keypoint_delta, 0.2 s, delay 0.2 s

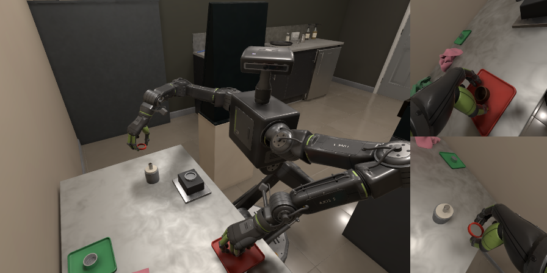R -299 574 850, 0 100 1, -68 1 -74, 35, tips 15 22 124, 24 71 125, 6 72 125, -10 41 64, -21 40 58. L 99 675 419, 0 100 1, 100 0 8, 54, tips 15 -12 125, 24 -81 125, 6 -81 125, -10 -40 65, -22 -40 58. Base. Camera 1523, 0 53 85, 100 1 0

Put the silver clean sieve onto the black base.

R500500500497500497504500504t500502500i500499500m501499500r500500499l500500500 L484442498505500502496500500t500500500i500500500m500500500r500500501l501500502 B500500500
